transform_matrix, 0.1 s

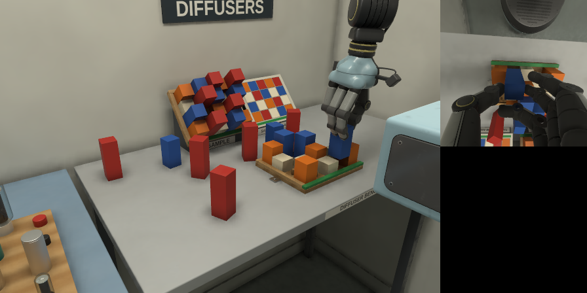R 504 -186 997, 7 4 -100, -1 100 4, 35, tips 0 -28 176, 30 37 178, 0 29 179, -30 -17 149. Base. Camera 22 512 1286, 77 -50 -40, -55 -83 -2
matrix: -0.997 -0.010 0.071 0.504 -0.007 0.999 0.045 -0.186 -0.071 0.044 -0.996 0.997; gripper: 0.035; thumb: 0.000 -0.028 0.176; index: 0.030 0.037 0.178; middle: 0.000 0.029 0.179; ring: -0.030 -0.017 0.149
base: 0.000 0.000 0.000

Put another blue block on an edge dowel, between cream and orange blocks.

matrix: -0.997 -0.010 0.078 0.503 -0.007 0.999 0.041 -0.186 -0.079 0.040 -0.996 0.995; gripper: 0.020; thumb: 0.000 -0.018 0.173; index: 0.030 0.036 0.178; middle: 0.000 0.015 0.175; ring: -0.030 -0.018 0.149
